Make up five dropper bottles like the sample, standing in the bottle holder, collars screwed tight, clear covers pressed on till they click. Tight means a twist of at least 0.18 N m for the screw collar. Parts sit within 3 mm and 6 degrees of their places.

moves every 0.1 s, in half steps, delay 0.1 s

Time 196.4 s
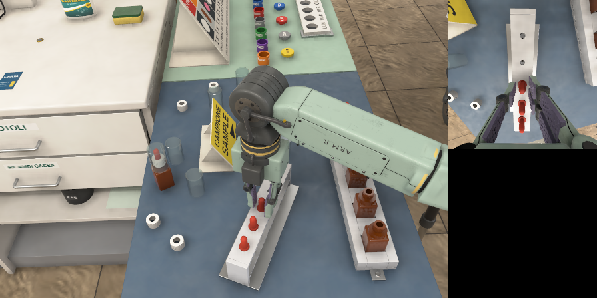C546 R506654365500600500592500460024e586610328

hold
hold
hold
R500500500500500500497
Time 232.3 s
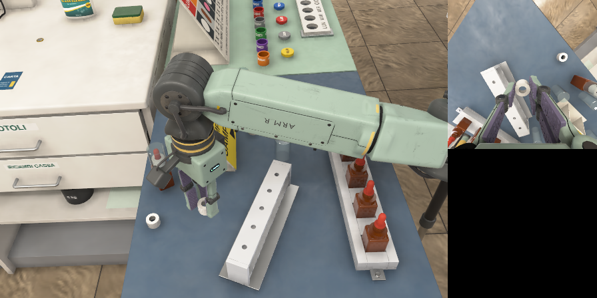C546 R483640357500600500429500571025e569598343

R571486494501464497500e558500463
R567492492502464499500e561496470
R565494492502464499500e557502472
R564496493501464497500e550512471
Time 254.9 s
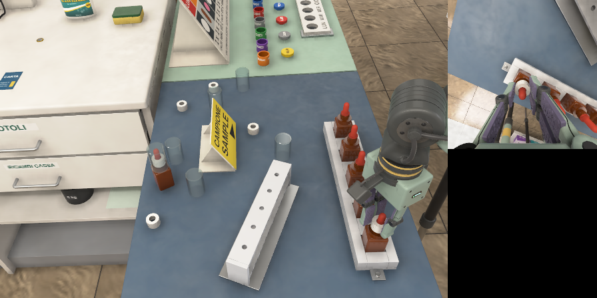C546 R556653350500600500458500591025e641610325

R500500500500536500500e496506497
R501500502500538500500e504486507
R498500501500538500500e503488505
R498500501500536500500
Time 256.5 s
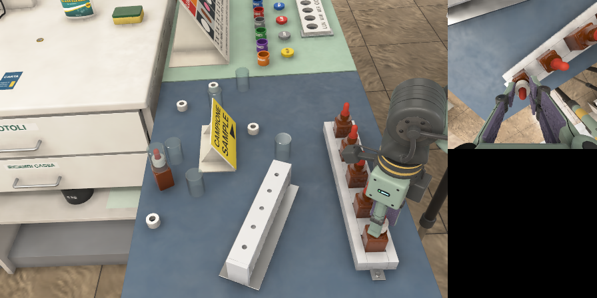C546 R556653351500600499565501576025e640612324

hold
R500500500500516500500e500498500
R500500500500532500500e505484506
R501500502500538500500e504490505
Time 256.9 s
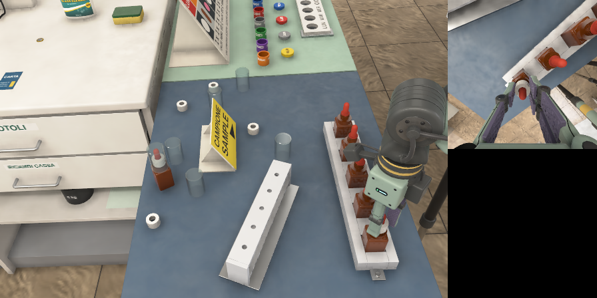C546 R556653351500600499571500571025e640612324

R501500502500538500500e498508496
R500500500500540500500e498508496
R500500500500538500500e505488506
R500500500500536500500e504492505
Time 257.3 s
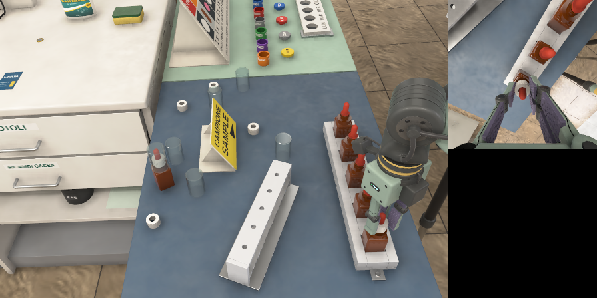C546 R556653351500600499588501547025e640612324

R502500499500538500500e498508496
R502502499500540500500e494518492
R502502499500540500500e500502500
R500502500500538500500e505486506
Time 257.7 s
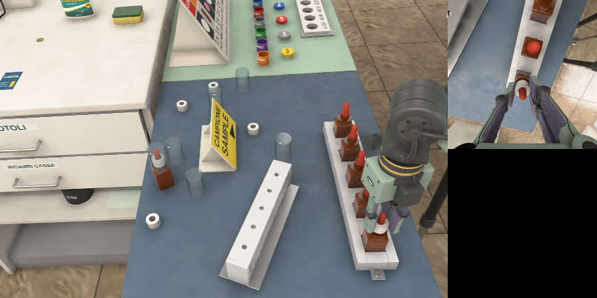C546 R556653351499600500598501520025e641612324

R502502499500538500500e502496504
R502502499500538500500e496512497
R502502499499538498500e500500500
R502502499499538498500e504484507
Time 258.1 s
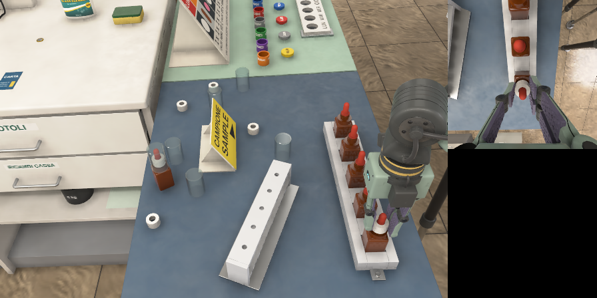C546 R557653351499600500600501491025e641612324

R502500499500538500500e501494502
R502502499500538500500e495512494
R500502500499540498500e492514493
R500502500499538498500e500492504
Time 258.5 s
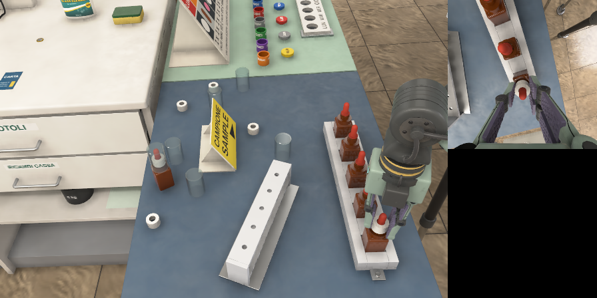C546 R557653350499600500593501463025e641612324

R500502500499538498500e505486506
R502502499500538500500e500502500
R500502500500538500500e497512495
R500502500500538500500e502492504
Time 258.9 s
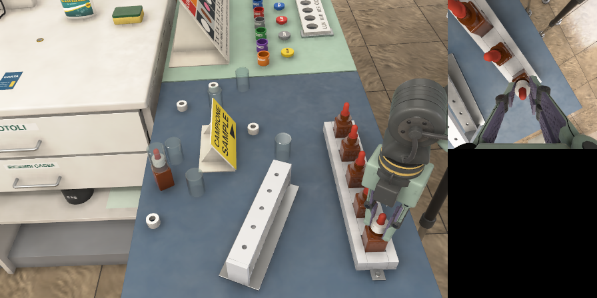C546 R557653350499600500578500437025e641611325

R500502500500538500500e504486505
R502502499500536500500e499504498
R500502500500538500500e495516494
R500502500500538500500e496508497
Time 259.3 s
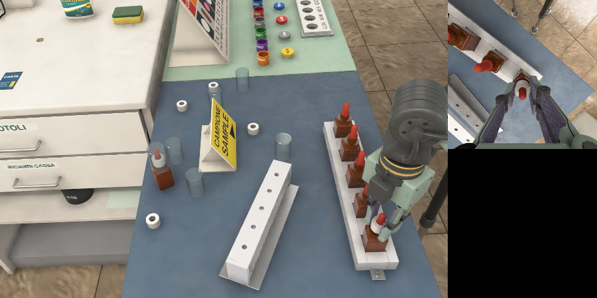C546 R557653350499600500557500418025e642611325

R500502500499540498500e503488505
R502502499500538500500e502492504
R502502499502538499500e498510496
R500504500502540499500e492518493
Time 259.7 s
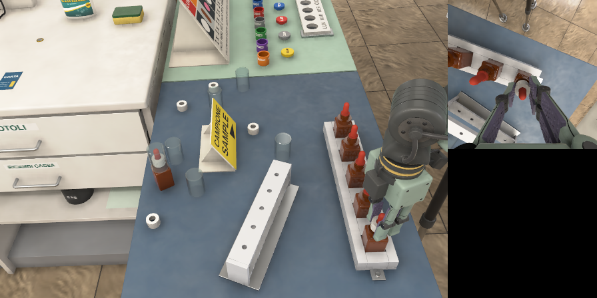C546 R557653350499600500531500405025e642611325

R500504500499538498500
R500502500500538500500
R501502497500538500500
R499502498500538500500
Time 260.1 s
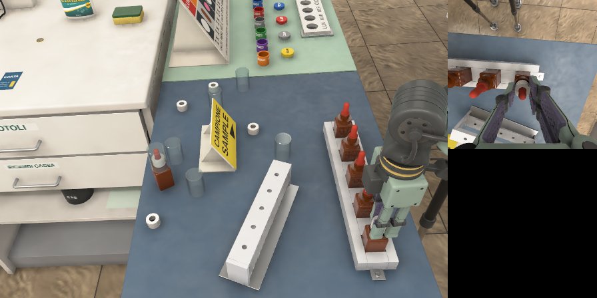C546 R557653350499600500501500400025e640615323

R500502500499536498500
R500502500499522498500
hold
hold
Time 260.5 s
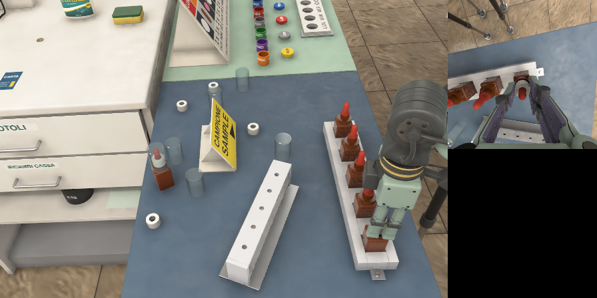C546 R557653350500600500478500403025e638619322

R499502498500500500514
R499502498500500500512
hold
R500500500
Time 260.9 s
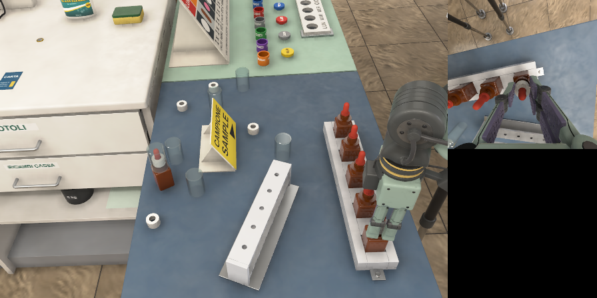C546 R557653350500600500477500403029e638619322

hold
hold
hold
R500498500
R500498500500496500500
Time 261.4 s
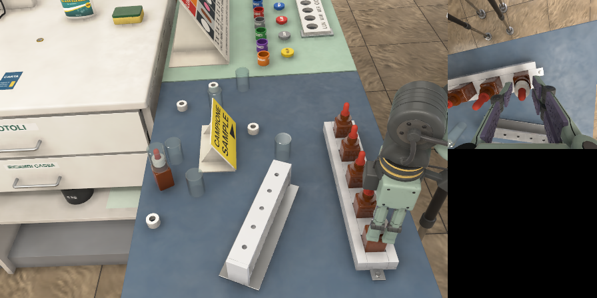C546 R557653350500600500477500403037e638619322

R500498500500476500500
R500500500500454500500e512472510
R500500500500428500500e519458515
R500498500500410500500e520452519
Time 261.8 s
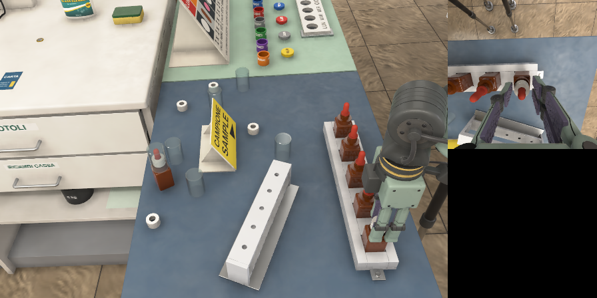C546 R557653350500600500501500400037e639616323

R500498500500402500500e520448523
R500498500500402500500e517456521
R500500500500400500500e509480509
R501500502501400502500e503500501
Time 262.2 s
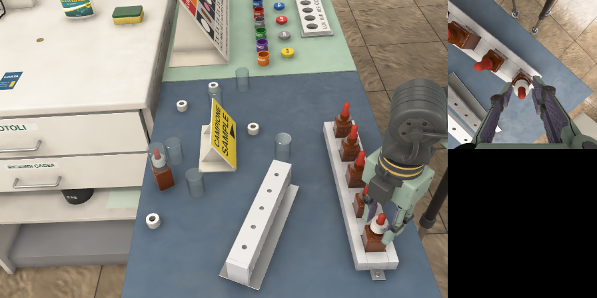C546 R557653350500600500568500427037e643606327

R501500502501400502500e504500503
R500500500500400500500e499502498
R500500500500402500500e497498499
R498500501500402500500e498498501
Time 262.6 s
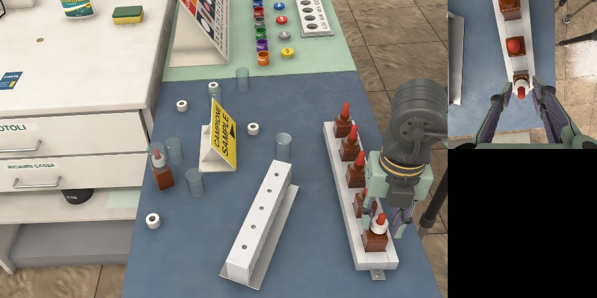C546 R557653350500600500600500494037e643605328

R500500500500402500500e498502501
R499500498500400500500e501498502
R499500498500400500500e499502498
R500500500500400500500e500500500
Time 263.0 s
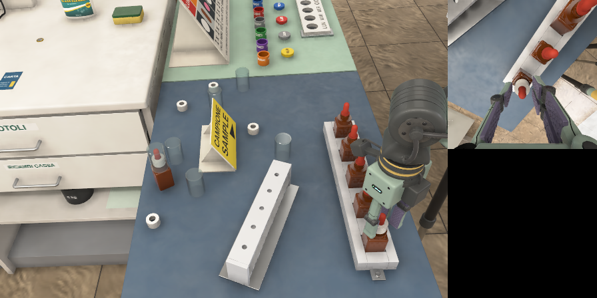C546 R557653350500600500578500563037e643605328

R500500500500400500500e502500499
R500500500500402500500e502502499
R500500500500400500500e503496501
R500502500500402500500e500502500
